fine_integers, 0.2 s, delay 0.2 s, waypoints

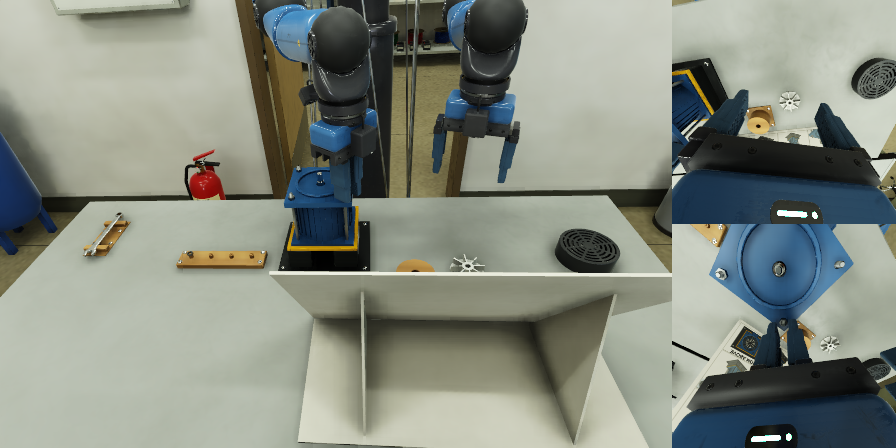R 518 -32 171, 0 0 -100, -77 64 0, 15. L 460 171 169, 0 0 -100, 34 94 0, 94. Camera 1042 -4 525, -78 -7 -63, -5 100 -6
51784,-3165,17082,-13346,28409,12,1464,45968,17105,16900,-5382,-30946,15,9400

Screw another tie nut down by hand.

51375,-2983,17082,-18843,25117,26,1464,45882,17116,16886,-5333,-30975,32,9400
